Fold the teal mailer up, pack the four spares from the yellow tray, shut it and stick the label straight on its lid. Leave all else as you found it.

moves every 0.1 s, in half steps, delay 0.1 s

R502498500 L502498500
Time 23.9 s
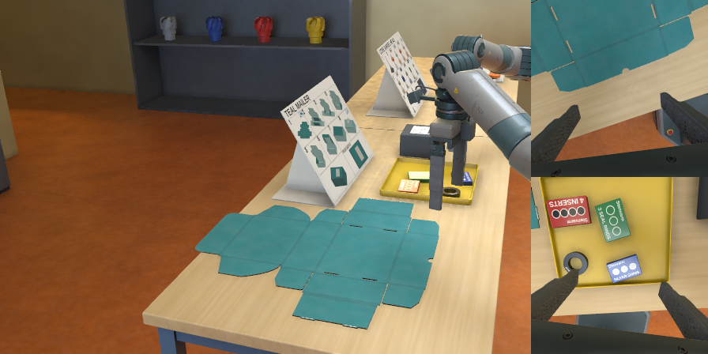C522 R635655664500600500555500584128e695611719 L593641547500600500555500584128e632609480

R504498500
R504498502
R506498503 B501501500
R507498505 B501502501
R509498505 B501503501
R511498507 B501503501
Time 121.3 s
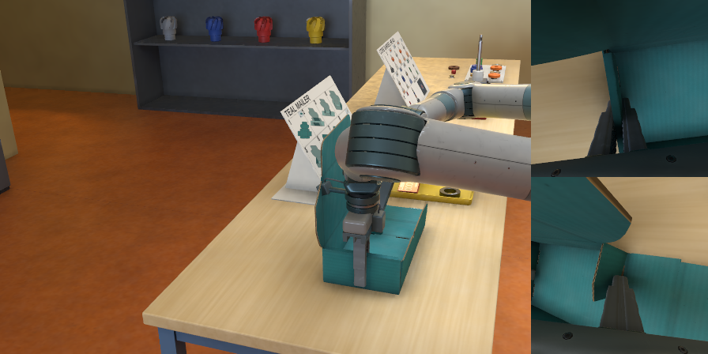C522 R561679590463588470532542585000e637626678 L546682531500600500537500593008e544576455

R482500467527502495500
R485500476
R490500485
R495500491502500499500
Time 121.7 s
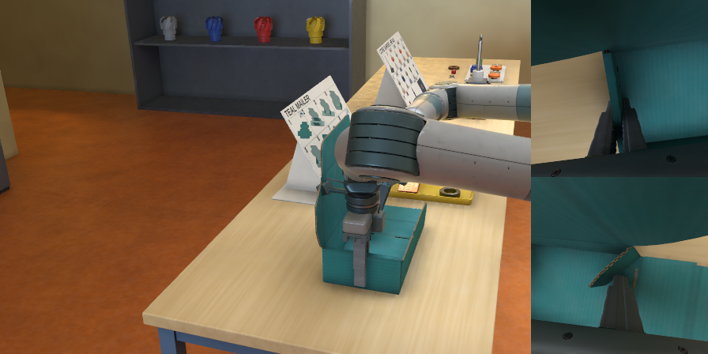C522 R558679586465592481534531589000e625624671 L546682531500600500536500593008e544576455

R501498497
R517494514496498497500
R536492533493496495500
R559490555487494489500
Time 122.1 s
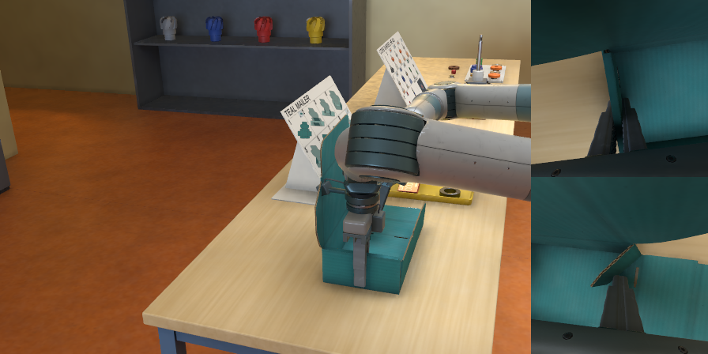C522 R560679587467592480534532589000e628623673 L546682531500600500536500593008e544576455

R575488567484492483500
R587490569488492477500
R595490567495490473500
R602496559503492476500
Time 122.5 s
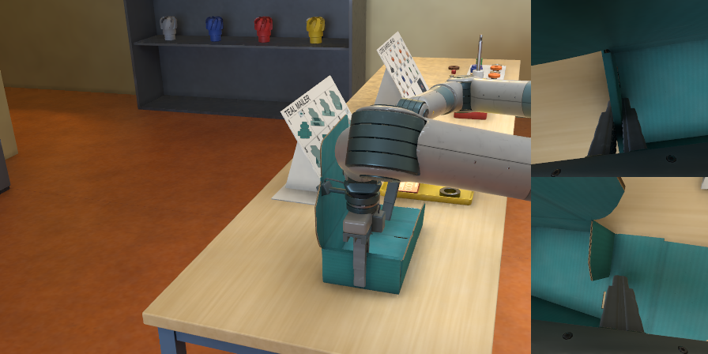C522 R574677599478593472533534588000e644621682 L546682531499600500536500593008e544576455

R605500552510494481500e566474530
R605504539511498487500
R600506521513500491500
R589508493511500494500
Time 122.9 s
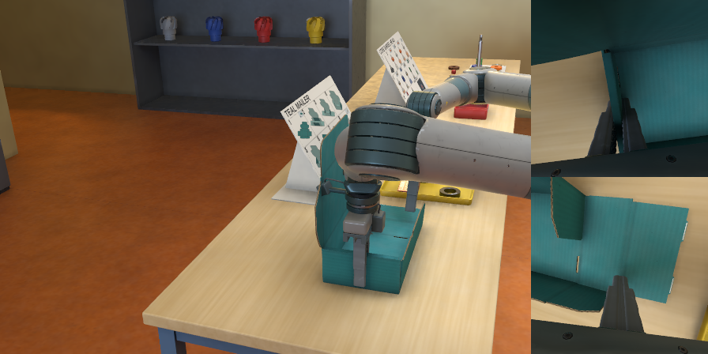C522 R590678606486596476534527590000e653618686 L546682531499600500536500593008e544576455

R574508465
R538508436505500497500
R506510422
R475506441e420510470
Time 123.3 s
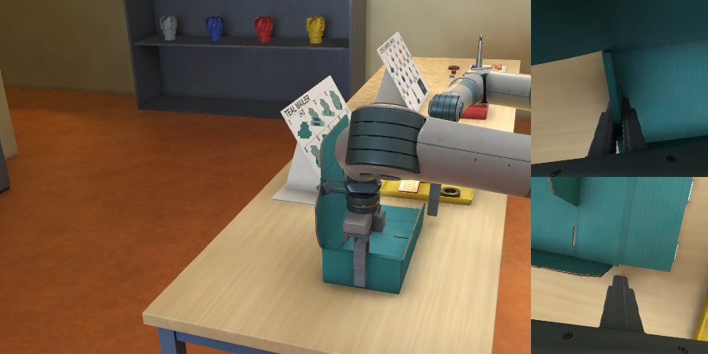C522 R600679598488597481535522591000e650619685 L546682531499600500536500593008e544576455

R459502474
R446496502496500502500
R439494510492500502500
R436492503488498499500
